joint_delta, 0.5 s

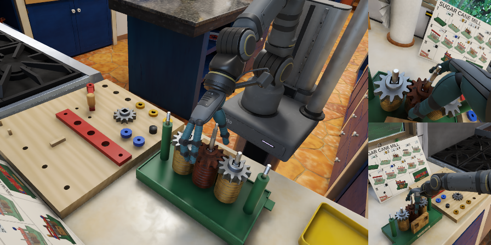R joints 8 3 13 114 18 23 9, 517 91 133, 7 37 -93, 98 -18 0, 81, tips 12 -9 103, 18 87 105, 3 88 105. Torso joints 532. Base. Camera 846 267 471, -63 -48 -61, -67 74 11

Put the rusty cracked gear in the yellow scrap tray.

R501508502514512479485500t500500501i500500500m500500500 B500500500
